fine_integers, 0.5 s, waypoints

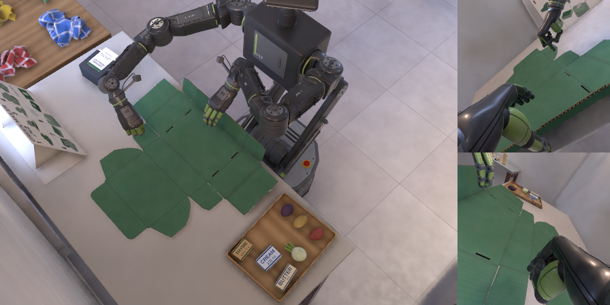R 588 -195 861, -10 18 -98, 21 96 16, 0, tips 21 44 80, 18 48 125, 6 44 74, -10 40 66, -22 39 59. L 346 -31 907, 7 0 -100, -100 3 -7, 88, tips 15 5 125, 21 -98 125, 4 -98 125, -12 -99 121, -28 -98 106. Base. Camera 1094 772 2506, -36 -35 -87, -71 70 1
58797,-19485,86060,-3070,-29981,-2598,0,2104,4412,8018,1763,4768,12454,613,4370,7442,-999,3973,6638,-2213,3905,5931,34596,-3092,90718,-21556,22185,-763,8787,1504,463,12474,2082,-9823,12530,427,-9825,12541,-1244,-9917,12130,-2803,-9809,10565,0,0,0

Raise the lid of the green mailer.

58960,-19427,85927,-3065,-29955,-2597,0,2053,4373,8029,1724,4826,12432,594,4321,7457,-1001,3973,6628,-2212,3906,5922,34828,-3064,90619,-21580,22187,-737,8820,1510,475,12471,2102,-9841,12522,434,-9835,12580,-1251,-9937,12128,-2812,-9884,10528,735,0,0
